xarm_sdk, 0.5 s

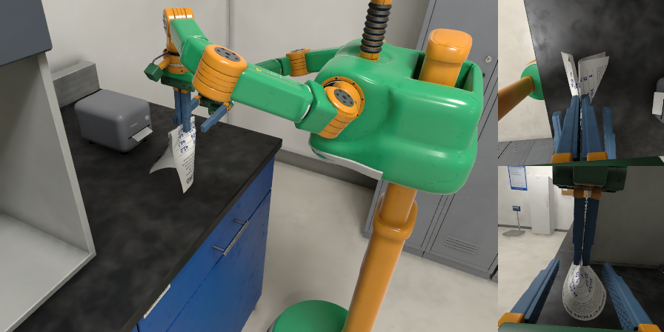R 396 155 167, 0 99 -11, 100 0 -1, 65. L 396 183 173, 1 0 -100, 100 0 1, 2. Camera -62 835 610, 34 -75 -57, -90 -44 4
right.set_servo_cartesian([395.7, 155.2, 167.2, -174.4, -83.8, 84.4])
right.set_gripper_position(687)
left.set_servo_cartesian([396.1, 183.2, 172.9, 179.6, 0.3, 89.9])
left.set_gripper_position(21)

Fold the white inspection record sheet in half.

right.set_servo_cartesian([397.8, 156.1, 146.1, -174.2, -83.9, 84.3])
right.set_gripper_position(798)
left.set_servo_cartesian([395.8, 183.2, 173.1, 179.6, 0.2, 89.8])
left.set_gripper_position(0)
